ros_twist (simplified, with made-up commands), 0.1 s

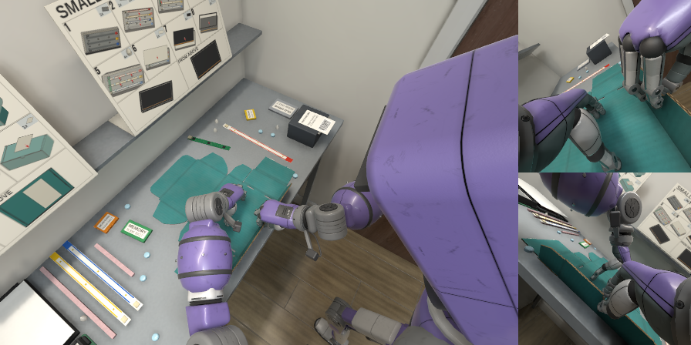R 429 -61 895, 33 2 -94, 91 27 32, 0, tips 15 41 124, 21 54 126, 5 52 124, -13 48 122. L 536 -53 866, 2 -1 -100, -26 96 -1, 80, tips 14 3 124, 21 -93 125, 4 -92 125, -13 -95 122. Base. Camera 253 192 1620, 34 -44 -83, -79 -62 0

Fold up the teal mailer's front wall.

right_twist: {linear: {x: 0.000, y: 0.000, z: 0.000}, angular: {x: 0.00, y: 0.00, z: 0.00}}
right_gripper: {position: 0.000}
right_thumb: {thumb_x: 0.000, thumb_y: 0.000, thumb_z: 0.000}
right_index: {index_x: 0.000, index_y: 0.000, index_z: 0.000}
right_middle: {middle_x: 0.000, middle_y: 0.000, middle_z: 0.000}
right_ring: {ring_x: 0.000, ring_y: 0.000, ring_z: 0.000}
left_twist: {linear: {x: 0.001, y: 0.011, z: 0.048}, angular: {x: 0.00, y: 0.00, z: 0.00}}
left_gripper: {position: 0.079}
left_thumb: {thumb_x: 0.000, thumb_y: 0.000, thumb_z: 0.000}
left_index: {index_x: 0.000, index_y: 0.000, index_z: 0.000}
left_middle: {middle_x: 0.000, middle_y: 0.000, middle_z: 0.000}
left_ring: {ring_x: 0.000, ring_y: 0.000, ring_z: 0.000}
cmd_vel: {linear: {x: 0.000, y: 0.000}, angular: {z: 0.00}}
